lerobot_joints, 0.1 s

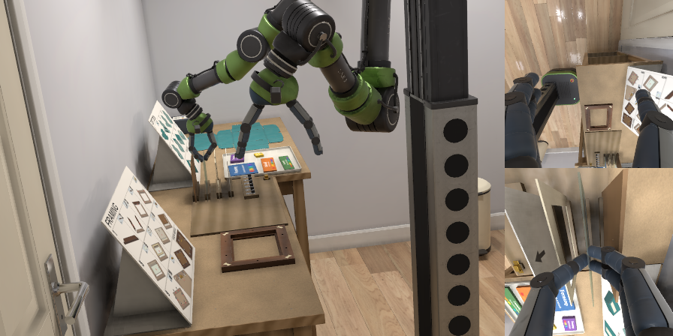R joints 25 41 30 -16 -106 -25, 548 -471 940, 2 0 -100, 100 1 2, 0, tips 0 -8 144, 12 6 146, -12 6 146. L joints 54 6 129 37 -108 137, 359 495 1192, 2 2 -100, 99 -14 2, 126, tips 0 75 145, 12 -74 147, -12 -74 147. Torso joints 827. Base. Camera 447 1669 1502, -3 -96 -28, -99 6 -11
{"right_j1.pos": 25.2, "right_j2.pos": 41.2, "right_j3.pos": 30.1, "right_j4.pos": -16.4, "right_j5.pos": -106.4, "right_j6.pos": -25.4, "right_grip.pos": 0, "right_thumb_x.pos": 0.0, "right_thumb_y.pos": -7.6, "right_thumb_z.pos": 144.4, "right_index_x.pos": 11.5, "right_index_y.pos": 6.3, "right_index_z.pos": 145.9, "right_middle_x.pos": -11.5, "right_middle_y.pos": 6.3, "right_middle_z.pos": 146.3, "left_j1.pos": 54.4, "left_j2.pos": 5.8, "left_j3.pos": 129.1, "left_j4.pos": 37.2, "left_j5.pos": -107.8, "left_j6.pos": 137.5, "left_grip.pos": 100, "left_thumb_x.pos": 0.0, "left_thumb_y.pos": 75.2, "left_thumb_z.pos": 145.4, "left_index_x.pos": 11.5, "left_index_y.pos": -74.1, "left_index_z.pos": 146.5, "left_middle_x.pos": -11.5, "left_middle_y.pos": -74.1, "left_middle_z.pos": 146.5, "t1.pos": 827.3, "forward.pos": 0.0, "left.pos": 0.0, "turn_left.pos": 0.0}

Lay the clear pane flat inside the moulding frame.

{"right_j1.pos": 25.4, "right_j2.pos": 37.7, "right_j3.pos": 38.8, "right_j4.pos": -16.6, "right_j5.pos": -110.4, "right_j6.pos": -26.9, "right_grip.pos": 0, "right_thumb_x.pos": 0.0, "right_thumb_y.pos": 5.3, "right_thumb_z.pos": 138.4, "right_index_x.pos": 11.5, "right_index_y.pos": -3.2, "right_index_z.pos": 141.4, "right_middle_x.pos": -11.5, "right_middle_y.pos": -4.3, "right_middle_z.pos": 141.6, "left_j1.pos": 54.4, "left_j2.pos": 5.8, "left_j3.pos": 129.1, "left_j4.pos": 37.2, "left_j5.pos": -107.8, "left_j6.pos": 137.5, "left_grip.pos": 100, "left_thumb_x.pos": 0.0, "left_thumb_y.pos": 75.2, "left_thumb_z.pos": 145.4, "left_index_x.pos": 11.5, "left_index_y.pos": -74.1, "left_index_z.pos": 146.5, "left_middle_x.pos": -11.5, "left_middle_y.pos": -74.1, "left_middle_z.pos": 146.5, "t1.pos": 827.4, "forward.pos": 0.0, "left.pos": 0.1, "turn_left.pos": 0.0}
